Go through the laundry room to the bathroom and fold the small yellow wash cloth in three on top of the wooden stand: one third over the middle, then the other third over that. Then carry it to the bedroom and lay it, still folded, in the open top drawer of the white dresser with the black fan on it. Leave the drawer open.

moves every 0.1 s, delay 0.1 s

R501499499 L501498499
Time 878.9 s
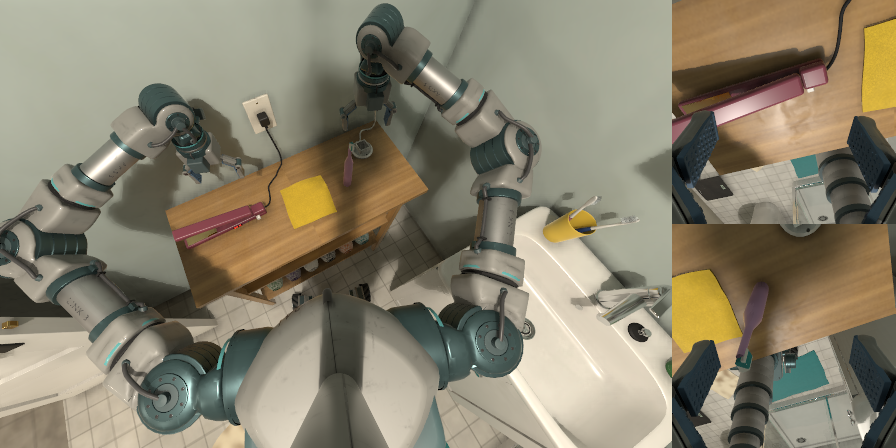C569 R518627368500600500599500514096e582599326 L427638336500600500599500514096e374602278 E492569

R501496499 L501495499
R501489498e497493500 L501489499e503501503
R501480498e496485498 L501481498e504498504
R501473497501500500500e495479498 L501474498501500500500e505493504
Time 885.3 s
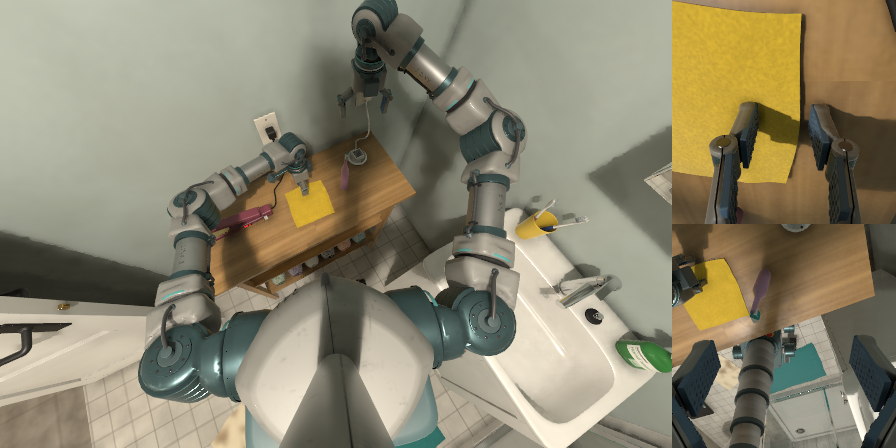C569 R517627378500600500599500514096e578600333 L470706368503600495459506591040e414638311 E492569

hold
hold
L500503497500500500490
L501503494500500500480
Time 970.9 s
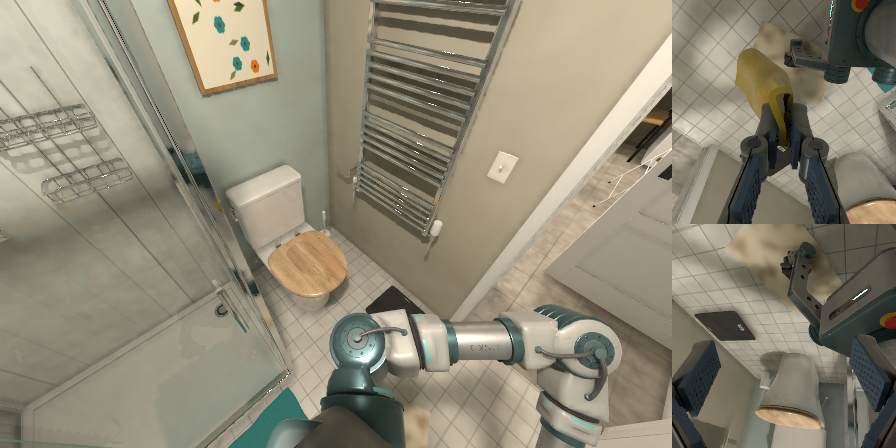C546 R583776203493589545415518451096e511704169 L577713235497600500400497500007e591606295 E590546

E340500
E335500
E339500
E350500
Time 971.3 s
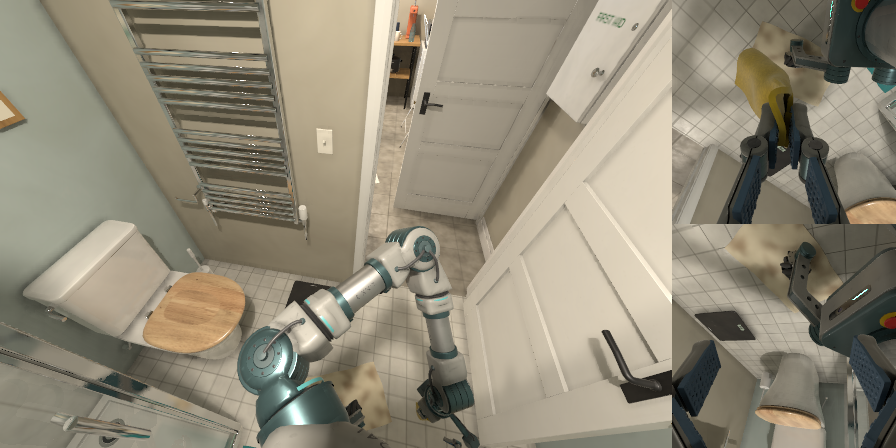C546 R582776261467589530464518408096e547704189 L557713282498600498422497437007e530606338 E551546

E369500
E395500
E427500
E459500
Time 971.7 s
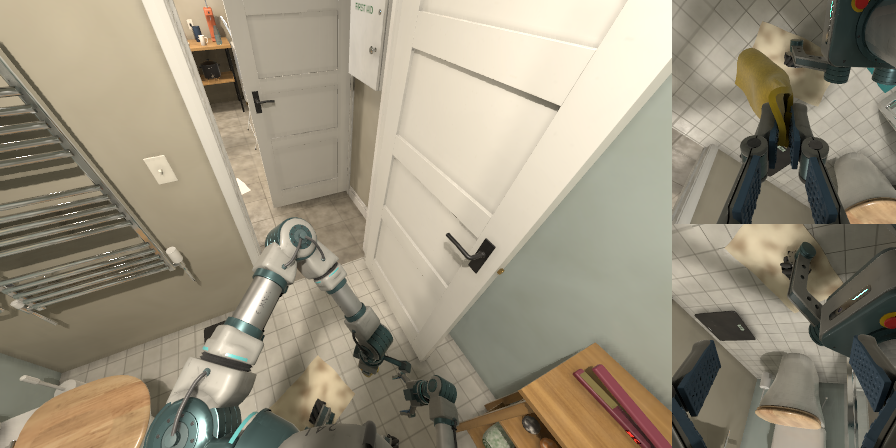C546 R554776299456589508518518403096e562704220 L521713304499600497466497406007e469606338 E520546

hold
hold
hold
hold
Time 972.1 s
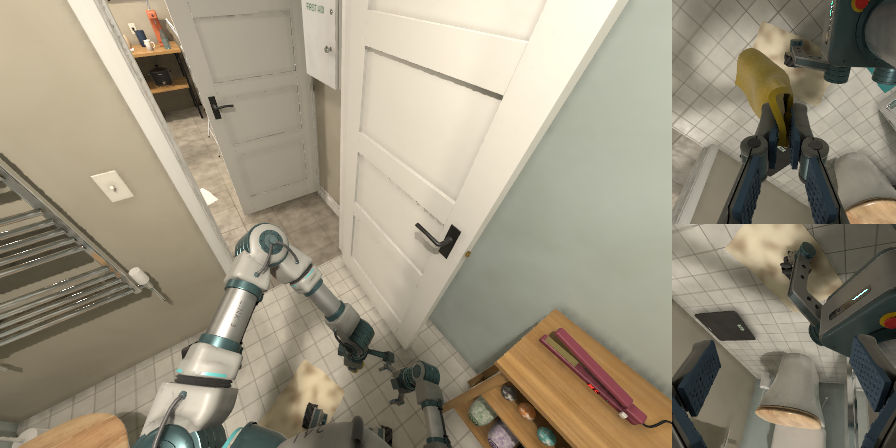C546 R547776304455589504527518405096e562704226 L513713306500600497476497403007e459606334 E514546

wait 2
B501501501
B505502503
B513503506
B522504509
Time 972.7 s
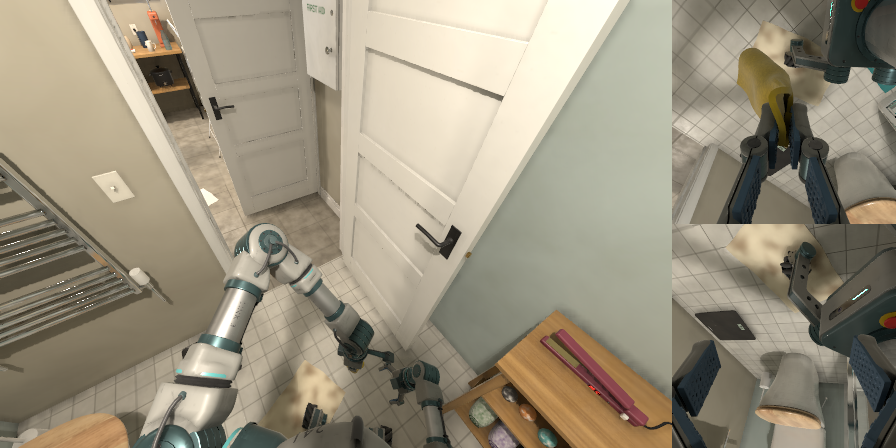C546 R546776305455589504527518405096e562704226 L513713307500600497476497403007e459606335 E514546

B530505513
B538507517
B545509520
B552510523
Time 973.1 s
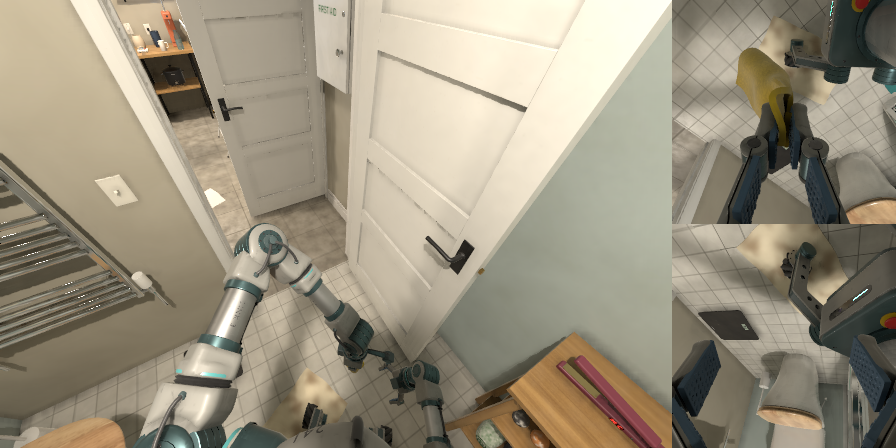C546 R546776305455589504527518405096e561704224 L513713307499600497476497403007e459607333 E514546

B557511525
B561512527
B565513529
B568514531
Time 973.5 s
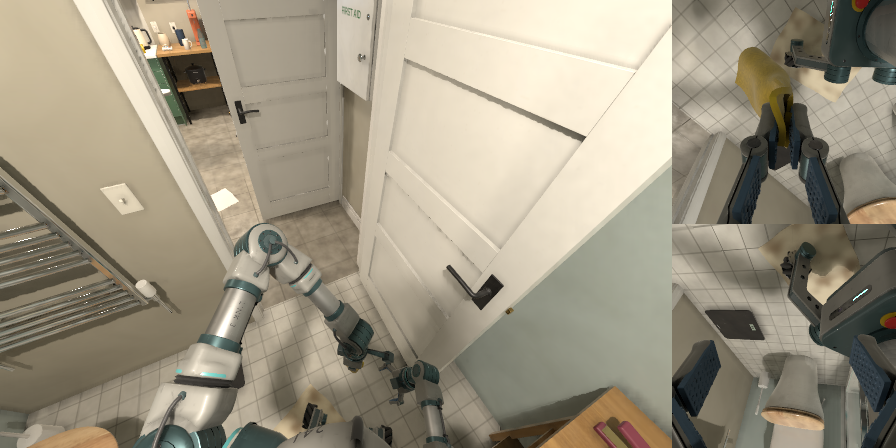C546 R546776305455589504527518405096e561704222 L513713306500600497476497403007e459606332 E514546

B570514532
B571514532
B570514531
B568514530
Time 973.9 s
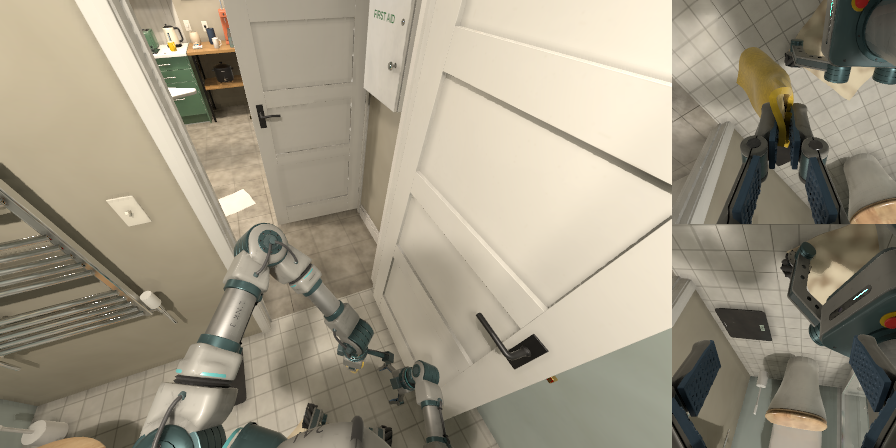C546 R546776304455589504527518405096e561704222 L513713306500600497475497403007e459606331 E514546

L498498499500499500500 B565513529
B562513528
L499499499 B558512526
B552510523
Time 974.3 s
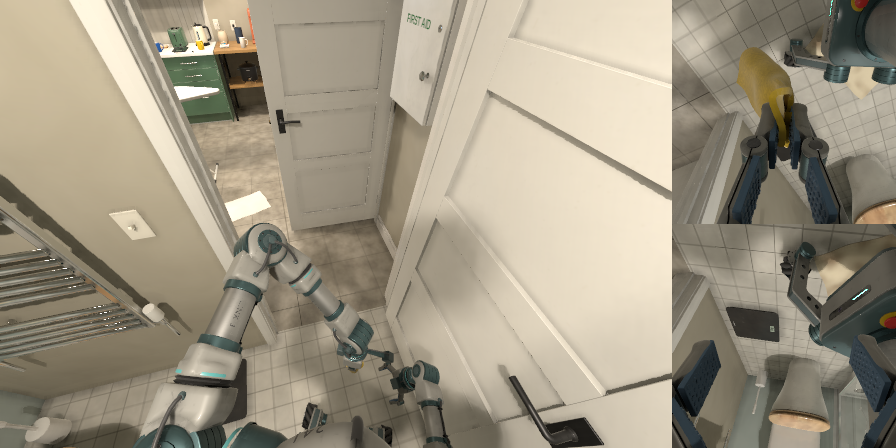C546 R546776304455589504527518405096e562704222 L513713306499600497476497403007e459606331 E514546

B546509521
B539507518
B531506514
B523504510
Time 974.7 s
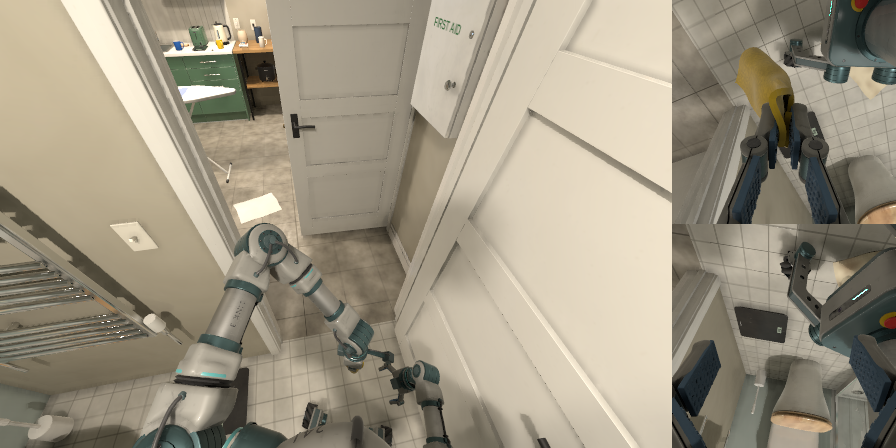C546 R547776303455589503527517405096e563704225 L513713305500600497476497403007e459606333 E514546

B515503507
B507501503
B506500502
B513499504
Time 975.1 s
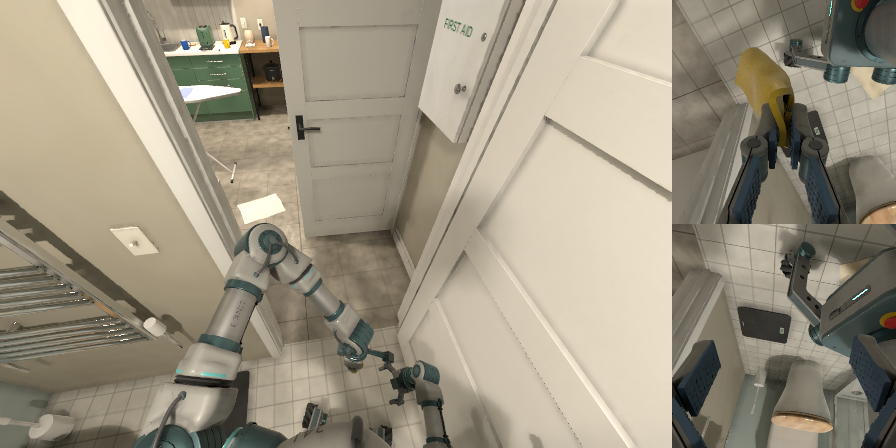C546 R547776304455589504527517405096e563704225 L514713306500600497476497403007e459606334 E514546

B523499508
B533499512
B543500515
B551499518
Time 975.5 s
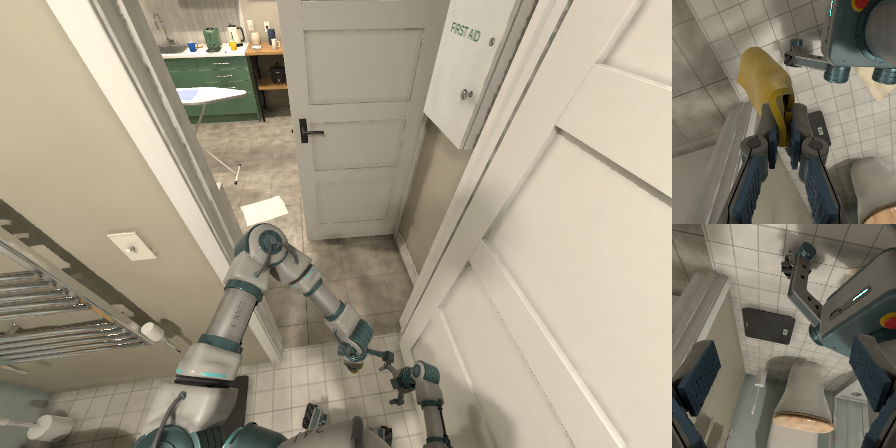C546 R547776305455589504527518405096e562704224 L513713307499600497476497403007e459607333 E514546

B558499520
B563499522
B567499523
B569499524
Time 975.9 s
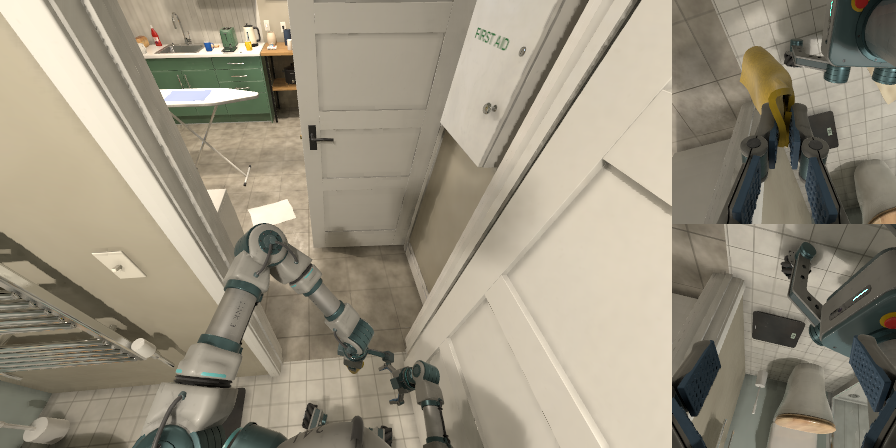C546 R546776305455589504527518405096e561704223 L513713306499600497476497403007e458607332 E514546

B569499524
B567499524
B564499523
B560499521
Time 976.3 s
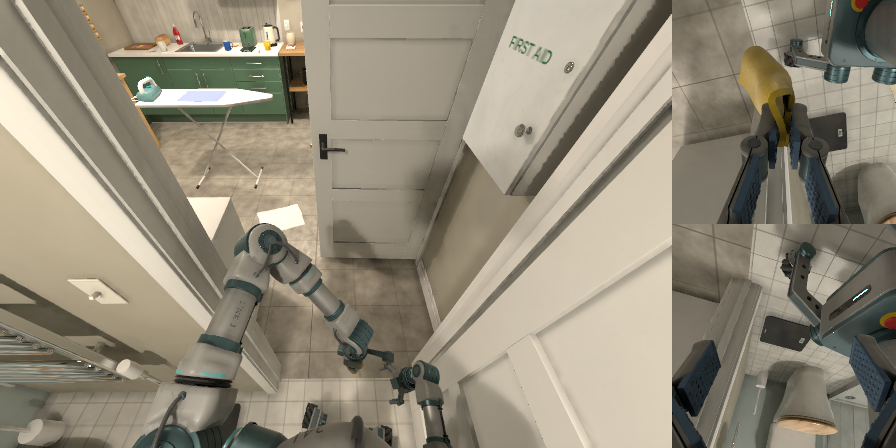C546 R546776304455589504527518405096e561704222 L513713306499600497476497403007e458606331 E514546

B555499519
B547499516
B538499513
B529499510
